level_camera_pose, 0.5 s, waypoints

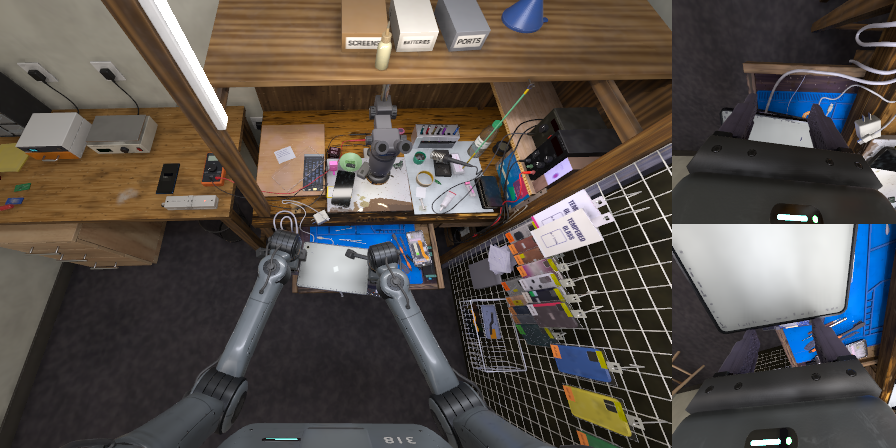R 130 862 162, 2 100 0, 12 0 99, 74. L -139 861 196, -1 100 0, 12 0 99, 72. Base. Camera 1017, 0 93 36, 100 0 0
R532716290502600500512500599074 L465715299499600500512500599072 B500500500

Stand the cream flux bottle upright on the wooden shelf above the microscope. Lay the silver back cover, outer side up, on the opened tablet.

R531715291500600500513500599074 L466715299500600500512500599072 B537432513
